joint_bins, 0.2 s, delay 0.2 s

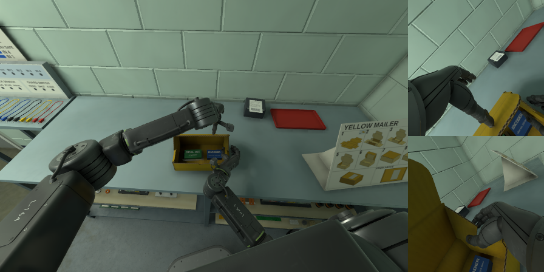R joints -8 5 -22 104 -76 -70 163, 488 -232 915, 96 -13 -23, -14 -99 0, 25, tips 13 21 104, 18 58 105, 4 58 106, -11 59 102, -23 60 92. L joints 71 1 -79 87 30 -65 54, 532 -189 1051, 21 -14 -97, -79 56 -25, 81, tips 13 11 103, 18 -88 104, 3 -90 106, -11 -90 102, -23 -88 86. Torso joints 797. Base. Head -15 49. Camera 129 -22 1464, 63 -17 -76, -27 -96 0

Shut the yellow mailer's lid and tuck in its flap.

103 138 125 158 132 129 118 90 128 127 128 128 130 128 128 130 128 128 128 128 128 130 128 128 128 128 128 128 128 128 255 128 128 128 128 128 128 128 128 128 128 128 128 128 128 128 128 128 128 128 128 128
